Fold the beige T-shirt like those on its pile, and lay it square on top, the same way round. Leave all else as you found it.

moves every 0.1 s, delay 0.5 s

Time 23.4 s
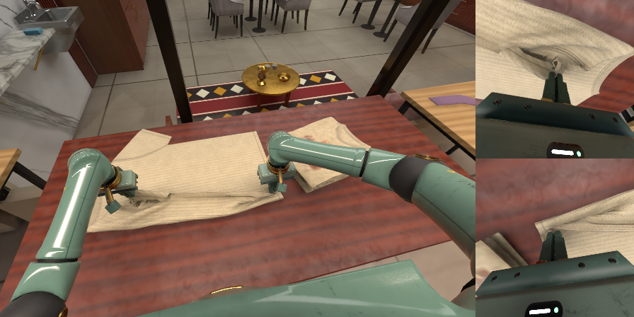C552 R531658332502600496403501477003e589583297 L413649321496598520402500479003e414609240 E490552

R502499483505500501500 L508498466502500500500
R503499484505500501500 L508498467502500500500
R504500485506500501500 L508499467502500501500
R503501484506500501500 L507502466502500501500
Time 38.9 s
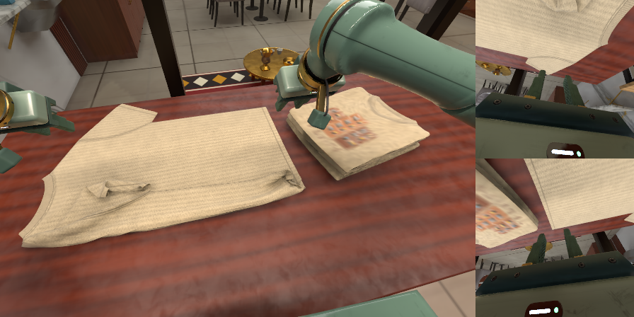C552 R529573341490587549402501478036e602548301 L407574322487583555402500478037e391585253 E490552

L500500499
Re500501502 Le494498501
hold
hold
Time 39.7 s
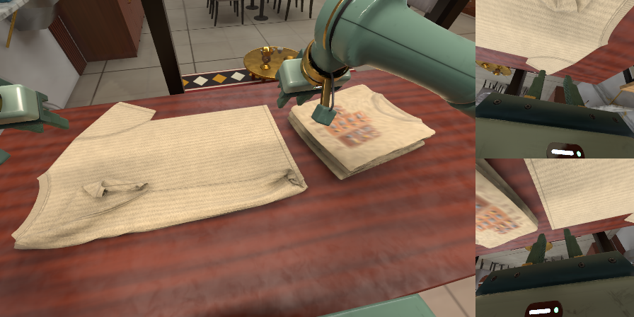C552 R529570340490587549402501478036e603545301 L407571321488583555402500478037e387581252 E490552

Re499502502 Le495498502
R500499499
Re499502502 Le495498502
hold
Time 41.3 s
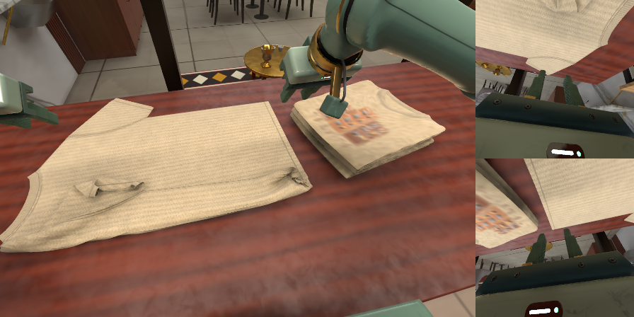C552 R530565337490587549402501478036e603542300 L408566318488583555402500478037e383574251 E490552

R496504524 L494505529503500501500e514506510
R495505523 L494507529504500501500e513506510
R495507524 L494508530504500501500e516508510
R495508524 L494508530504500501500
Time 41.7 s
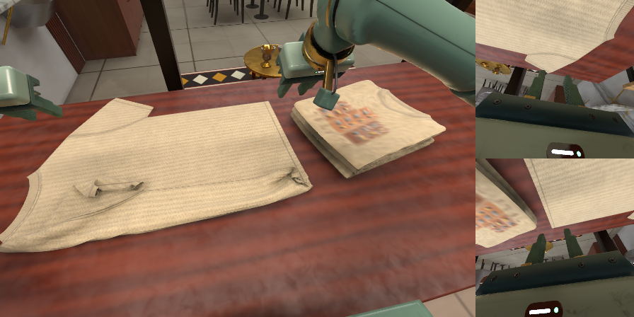C553 R528566345491587548402501479033e599543302 L406566327487582556402500478037e388576256 E490552

R496508523 L494508529504500501500
R495508522501500500503 L494509528504500501500
R495511523 L494512529504500501500
R496514524501500500496 L494515530504500501500
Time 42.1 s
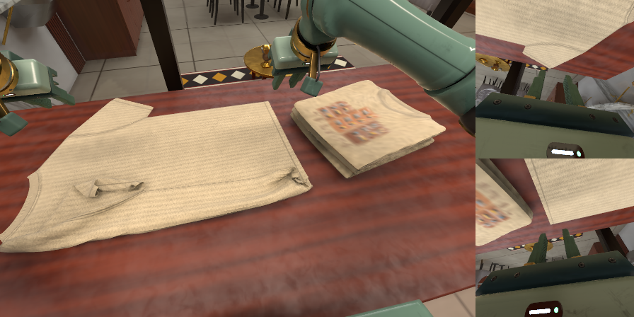C552 R526569356491587548402501479031e594547305 L403570341487579559402500478037e394578261 E490552

R496517524 L495518531504500501500
R496519523 L494520530504500501500
R496521522 L495523529504500501500
R496522521 L495523528504500501500
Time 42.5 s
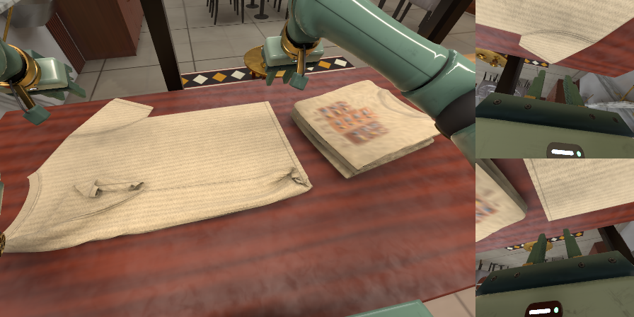C552 R524572365491587548402501479034e590550306 L401574352486577562402500478037e398579264 E490552

R497524520 L495523527503500501500
R497524519 L495522525503500501500
R497523517 L496521521
R497521514 L496520518
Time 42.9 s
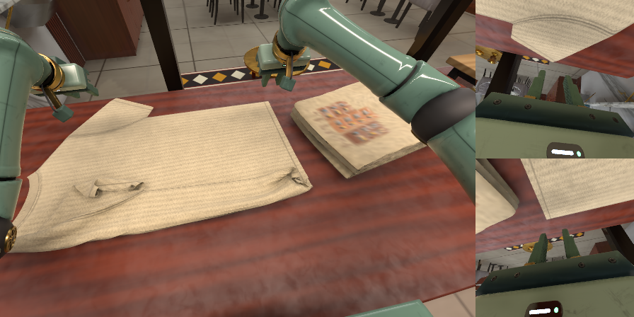C552 R522582377491587548402502479030e582555308 L398584367485574566402500478037e402578268 E490552

R498520512 L497519515
R498520510 L497517513
R498520509 L497517511
R498519507 L498515509
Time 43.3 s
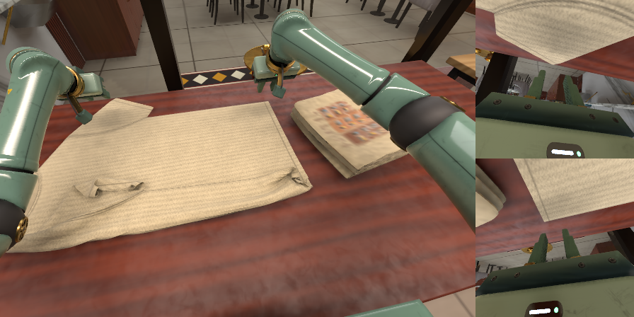C552 R521593385491587548402502479030e576559309 L396594378484571568402499478037e406575272 E490552

R499512503 L499509505
R500503500
hold
hold
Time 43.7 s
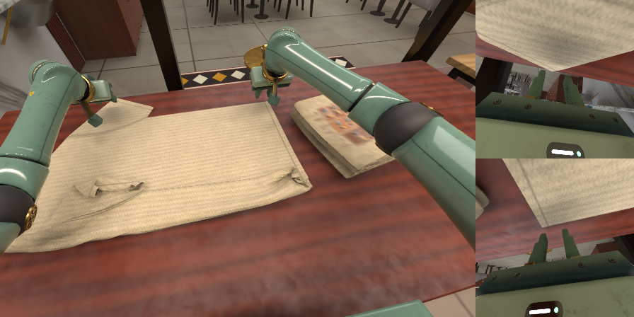C552 R520602390491587548402501479030e571562309 L394603385484571568402499478037e409572276 E490552

hold
hold
hold
L501499500
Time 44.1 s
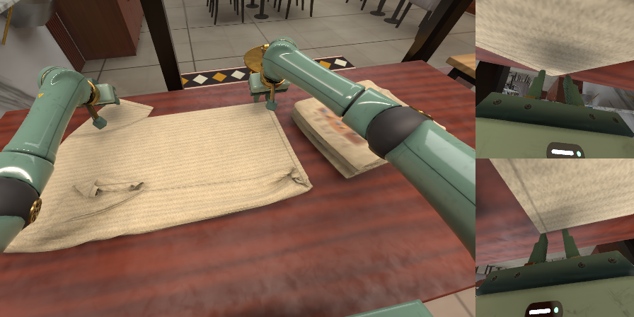C552 R520605391491587549402502479030e569563309 L394605386484571569402499478037e410571277 E490552

hold
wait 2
R500501500 L500502499
R501506500 L501506500
R501510500 L502509500
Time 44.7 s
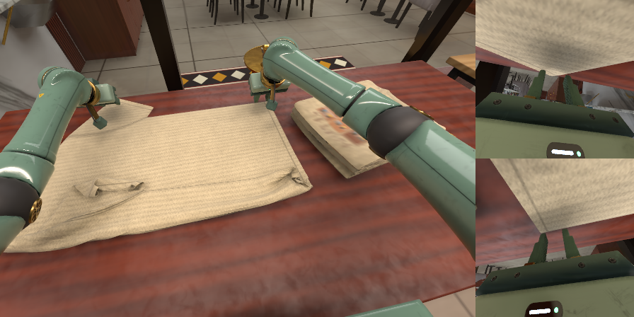C552 R520605391491587549402502479030e569563308 L394605386484571569402499478037e411571277 E490552

R501510501 L502509500
R500507500 L501507499
R500506500 L501506499
hold
R500505500 L500505500
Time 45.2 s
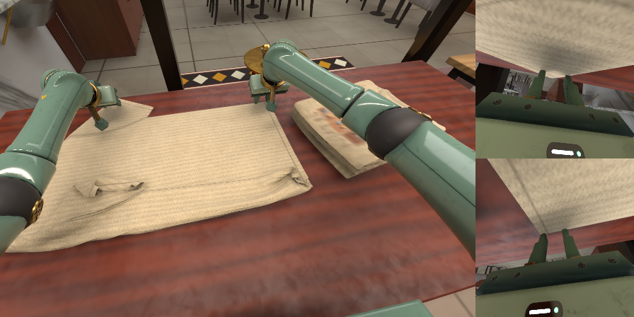C552 R520608391491587549402502479030e569564308 L395607386484571569402499478037e411571277 E490552

R500504500
hold
R500504500499500500496 L500504500499500500494
R499504500
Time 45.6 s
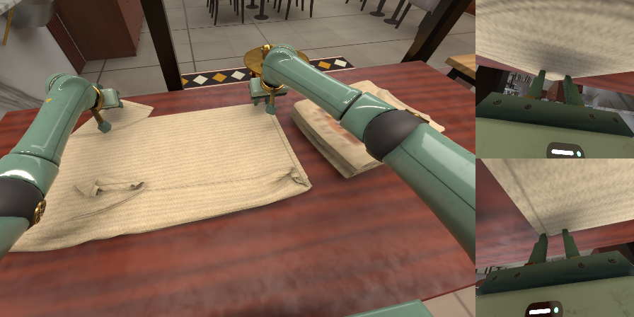C552 R520608392491586549402502479030e568564309 L395608387484570569402499478037e411572278 E490552

R498503500499500500496 L500504500499500500495
R497503499
R497503499499500500495 L499503499499500499495
R497504499
R497503499500499500496 L499504500499499500495
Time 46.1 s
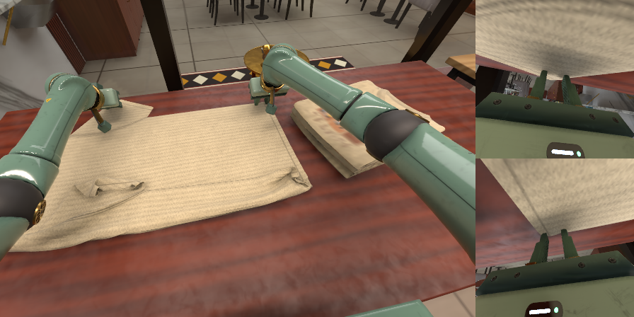C552 R520608392491587549402501479026e568564309 L395608387484570569402499478031e411572278 E490552

R497503499
R497503500499500500496 L499503500499500500494
R497504499
R497504499499500500497 L499504499499500500497
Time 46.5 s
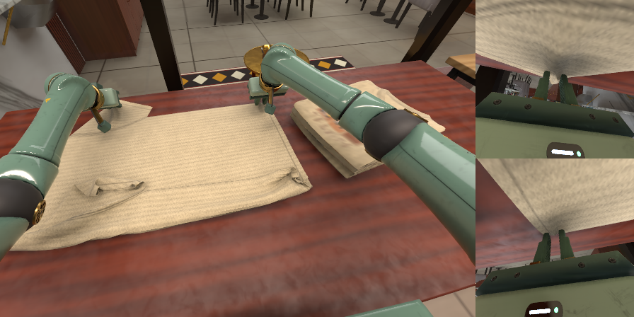C552 R519608392491587549402501479017e568564309 L395608387485570569402500479021e411572277 E490552

R497503499
L499503500499500500495
R498504500500500500500 L499504500
hold
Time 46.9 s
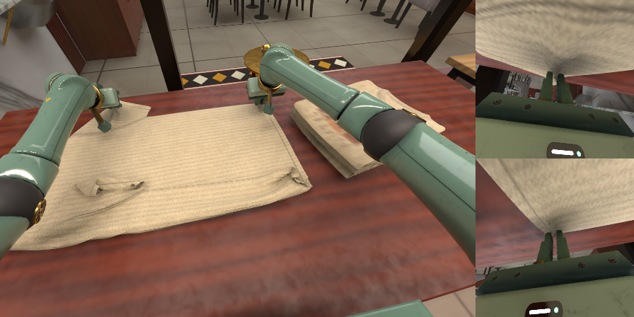C552 R518608392491587549402501479009e567564309 L395608387484571569402500478010e411572278 E490552

R499503500
hold
hold
hold
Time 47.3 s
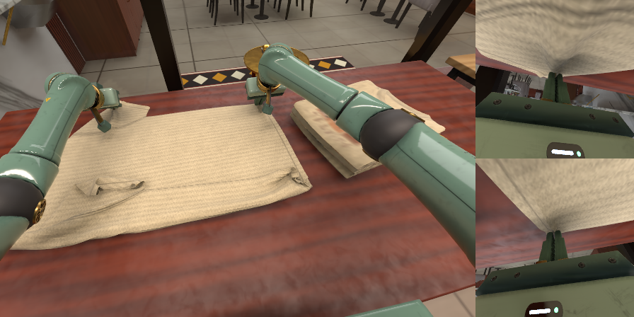C552 R517608391491587549402501479004e567564309 L395608387484571569402500478003e411572278 E490552

hold
hold
R499504499
hold
R500504500
hold
R500503500
hold
R500504500
hold
hold
hold
hold
hold
R500503500
hold
R500504500
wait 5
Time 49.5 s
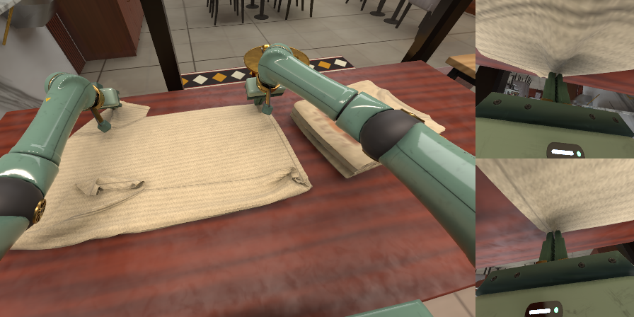C552 R517608391490587549402501479004e567564309 L395608387485571569402500478003e412572278 E490552

hold
hold
hold
R500503500
hold
R500504500
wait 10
R500503500
hold
R500504500
hold
hold
hold
hold
hold
hold
hold
hold
E508500
E530500
E555500
E569500
E560500
hold
hold
hold
hold
